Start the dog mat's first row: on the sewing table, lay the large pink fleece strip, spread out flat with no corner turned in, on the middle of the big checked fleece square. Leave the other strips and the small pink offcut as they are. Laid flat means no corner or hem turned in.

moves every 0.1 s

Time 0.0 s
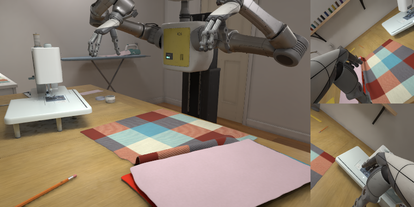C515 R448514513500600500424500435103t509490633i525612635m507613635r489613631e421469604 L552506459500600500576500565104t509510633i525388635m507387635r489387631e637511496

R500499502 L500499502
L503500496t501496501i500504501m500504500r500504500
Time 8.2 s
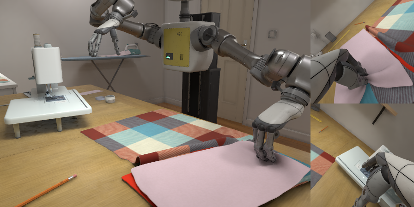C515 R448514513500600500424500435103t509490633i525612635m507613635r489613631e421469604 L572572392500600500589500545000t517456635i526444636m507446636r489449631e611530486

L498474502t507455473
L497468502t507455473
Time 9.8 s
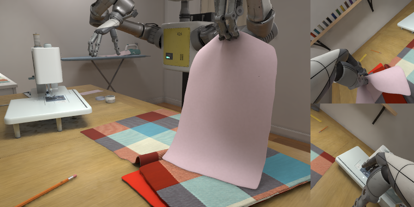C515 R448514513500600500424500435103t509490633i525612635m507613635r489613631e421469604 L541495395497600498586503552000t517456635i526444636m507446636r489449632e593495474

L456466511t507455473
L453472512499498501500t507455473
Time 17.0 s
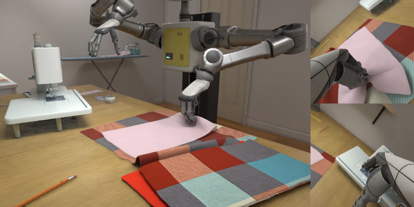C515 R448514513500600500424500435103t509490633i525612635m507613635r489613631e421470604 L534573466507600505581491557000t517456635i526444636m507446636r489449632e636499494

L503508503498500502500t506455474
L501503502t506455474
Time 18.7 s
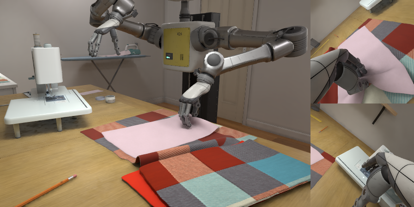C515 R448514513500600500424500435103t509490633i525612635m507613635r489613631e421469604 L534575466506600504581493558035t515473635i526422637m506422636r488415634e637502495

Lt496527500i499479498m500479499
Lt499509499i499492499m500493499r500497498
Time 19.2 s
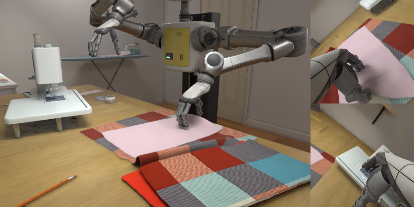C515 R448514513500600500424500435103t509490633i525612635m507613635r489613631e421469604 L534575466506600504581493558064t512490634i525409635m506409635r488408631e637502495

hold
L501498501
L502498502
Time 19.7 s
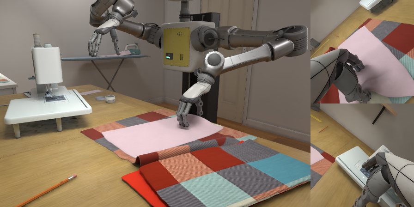C515 R448514513500600500424500435103t509490633i525612635m507613635r489613631e421469604 L534575466506600504581493558064t512489634i525409635m506409635r488408631e637502495

L502499503
L503499503
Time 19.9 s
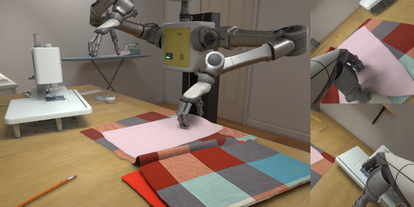C515 R448514513500600500424500435103t509490633i525612635m507613635r489613631e421469604 L535575467506600504581493558064t512489634i525409635m506409635r488408631e638501496

L504498503
L504497504
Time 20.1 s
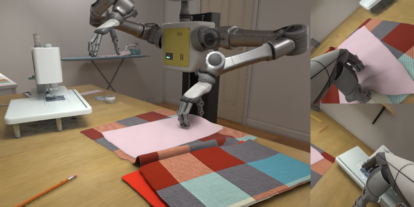C515 R448514513500600500424500435103t509490633i525612635m507613635r489613631e421469604 L536575467506600504581493558064t512489634i525409635m506409635r488408631e638500496

L503496504
L503495503
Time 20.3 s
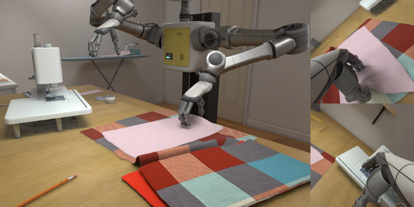C515 R448514513500600500424500435103t509490633i525612635m507613635r489613631e421469604 L536574468506600504581493558064t512489634i525409635m506409635r488408631e639499496

L503493503
L503489503
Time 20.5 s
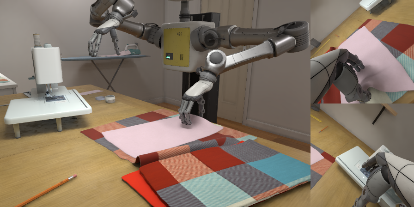C515 R448514513500600500424500435103t509490633i525612635m507613635r489613631e421469604 L537573468506600504581493558064t512489634i525409635m506409635r488408631e639497497

L504485504
L505480504
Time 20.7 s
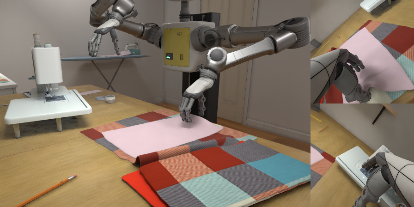C515 R448514513500600500424500435103t509490633i525612635m507613635r489613631e421470604 L537570468506600504581493558064t512489634i525409635m506409635r488408631e639492497

L506474504e500465505
L505468505e504474508
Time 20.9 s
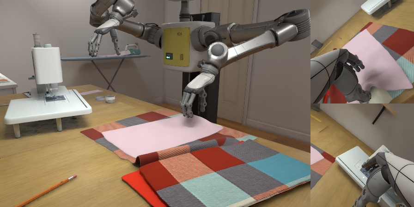C515 R448514513500600500424500435103t509490633i525612635m507613635r489613631e421469604 L538565469506600503581493558064t512489634i525409635m506409635r488408631e639485498

L505463506
L506459505
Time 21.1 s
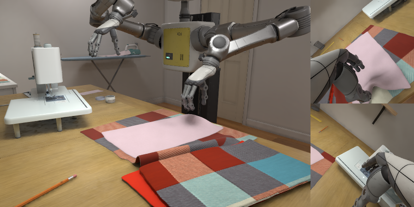C515 R448514513500600500424500435103t509490633i525612635m507613635r489613631e421470604 L539558470506600504581493558064t512489634i525409635m506409635r488408631e642484501

L506459505
L506463505
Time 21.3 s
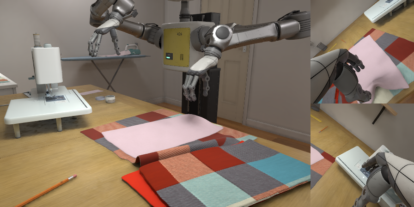C515 R448514513500600500424500435103t509490633i525612635m507613635r489613631e421470604 L541549471505600504581494558064t512489634i525409635m506409635r488408631e645487503

L504468504
L503475503
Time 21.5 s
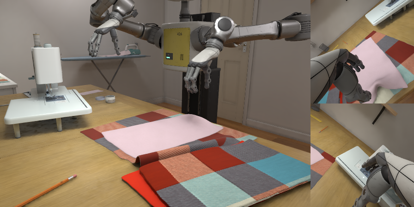C515 R448514513500600500424500435103t509490633i525612635m507613635r489613631e421470604 L542542471505600504581494558064t512489634i525409635m506409635r488408631e647489504

L502482503
L501488502
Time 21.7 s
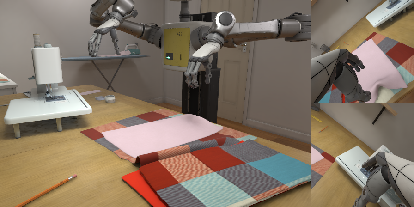C515 R448514513500600500424500435103t509490633i525612635m507613635r489613631e421470604 L542539472506600504582493558064t512489634i525409635m506409635r488408631e647490504

hold
hold
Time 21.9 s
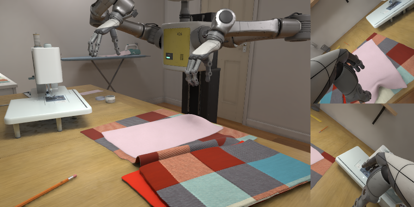C515 R448514513500600500424500435103t509490633i525612635m507613635r489613631e421470604 L542537472506600504581493558064t512489634i525409635m506409635r488408631e647490504

hold
L497507502501500499500
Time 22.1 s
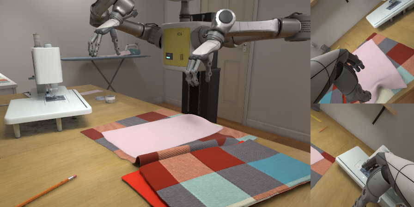C515 R448514513500600500424500435103t509490633i525612635m507613635r489613631e421470604 L542537472506600504581493558064t512489634i525409635m506409635r488408631e647489504

L494516502
L492521502501499498500
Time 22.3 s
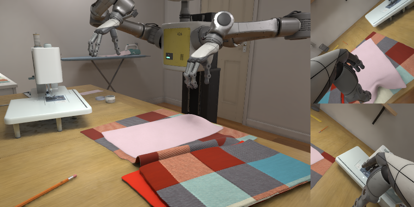C515 R448514513500600500424500435103t509490633i525612635m507613635r489613631e421470604 L541541472507600505581492557064t512489634i525409635m506409635r488408631e645487503

L491522502501499498500e485475491
L492523502501500498500e483472491
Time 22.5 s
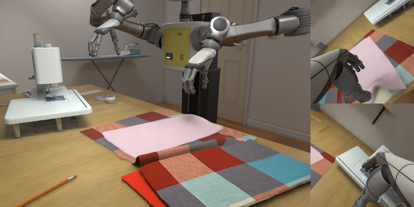C515 R448514513500600500424500435103t509490633i525612635m507613635r489613631e421470604 L539546472509599506581489558064t512489634i525409635m506409635r488408631e642482501

L494525502501500498500e480471491
L496528502501500499500e475469491
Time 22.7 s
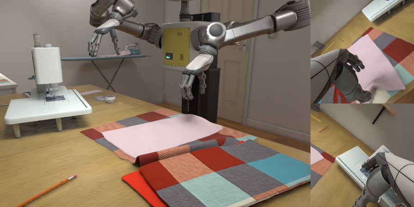C515 R448514513500600500424500435103t509490633i525612635m507613635r489613631e421469604 L537551472511599507581487558064t512489634i525409635m506409635r488408631e638476499

L498529502501500499500
L502529504
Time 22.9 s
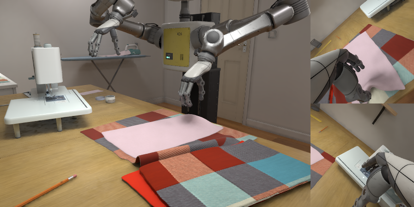C515 R448514513500600500424500435103t509490633i525612635m507613635r489613631e421469604 L537558472512599508580486558064t512489634i525409635m506409635r488408631e632469497

L505529506
L508526507
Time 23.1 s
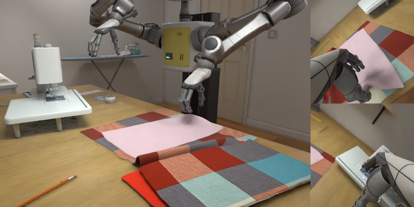C515 R448514513500600500424500435103t509490633i525612635m507613635r489613631e421469604 L538564473512599508580485558064t512489634i525409635m506409635r488408631e627464496

L510523509
L513519510
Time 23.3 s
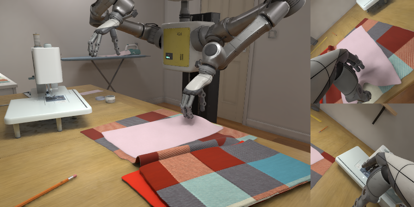C515 R448514513500600500424500435103t509490633i525612635m507613635r489613631e421469604 L540570475512599508580486558064t512489634i525409635m506409635r488408631e626464495

L515514511
L517508512
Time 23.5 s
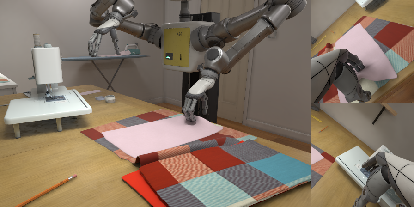C515 R448514513500600500424500435103t509490633i525612635m507613635r489613631e421469604 L543573477512599508581486558064t512489634i525409635m506409635r488408631e628466496

L517504513
L516501513e529526512
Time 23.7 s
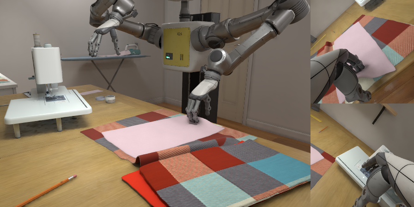C515 R448514513500600500424500435103t509490633i525612635m507613635r489613631e421469604 L546575479512599508581486558064t512489634i525409635m506409635r488408631e634471498

L514500512e528527513
L513499511
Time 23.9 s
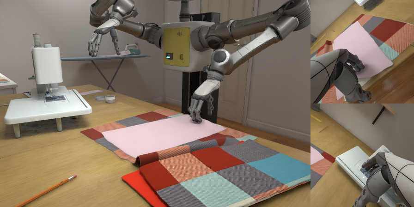C515 R448514513500600500424500435103t509490633i525612635m507613635r489613631e421469604 L549575481511599508581486558064t512489634i525409635m506409635r488408631e641478501

L512499509
L509497507
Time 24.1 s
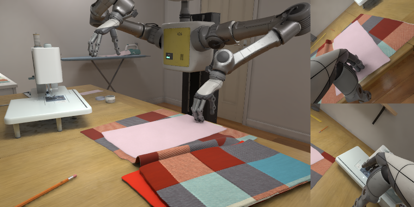C515 R448514513500600500424500435103t509490633i525612635m507613635r489613631e421470604 L552575483511599508581486558064t512489634i525409635m506409635r488408631e645482504

L507494506
L504491504
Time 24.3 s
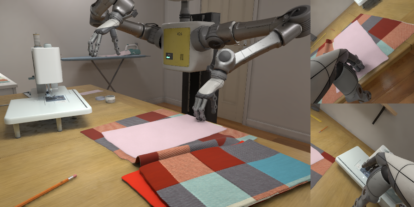C515 R448514513500600500424500435103t509490633i525612635m507613635r489613631e421470604 L553574484511599508581486558064t512489634i525409635m506409635r488408631e648483507

L502488502e505505505
L499483500e504506504
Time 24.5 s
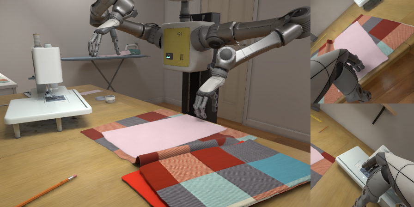C515 R448514513500600500424500435103t509490633i525612635m507613635r489613631e421470604 L554572484511599508581486558064t512489634i525409635m506409635r488408631e650484508

L496479498e501496501
L492473496e495487497
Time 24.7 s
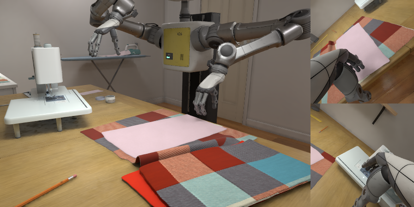C515 R448514513500600500424500435103t509490633i525612635m507613635r489613631e421470604 L553568484511599508580486558064t512489634i525409635m506409635r488408631e651485509

L488469493e492491494
L485465491e491496492
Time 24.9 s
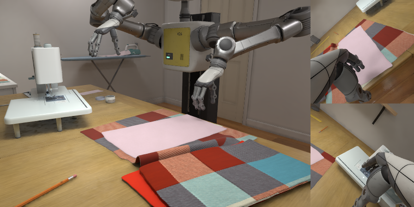C515 R448514513500600500424500435103t509490633i525612635m507613635r489613631e421470604 L550561482512599508580486558064t512489634i525409635m506409635r488408631e650483508

L484463490e488496490
L484462490e488490490
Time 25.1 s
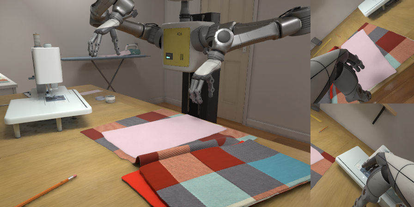C515 R448514513500600500424500435103t509490633i525612635m507613635r489613631e421470604 L547554480512599508581486558064t512489634i525409635m506409635r488408631e648482507

L485464490
L487468492
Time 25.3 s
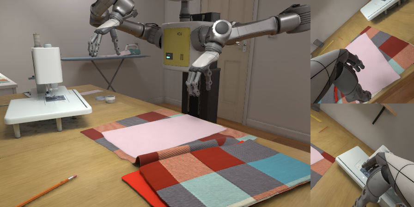C515 R448514513500600500424500435103t509490633i525612635m507613635r489613631e421470604 L544546477512599508581486558064t512489634i525409635m506409635r488408631e645480505

L490473494
L493481497
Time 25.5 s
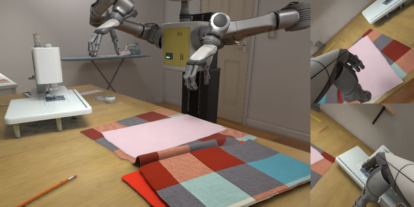C515 R448514513500600500424500435103t509490633i525612635m507613635r489613631e421469604 L541540476512599508581486558064t512489634i525409635m506409635r488408631e644478503

L496488499
L498494500
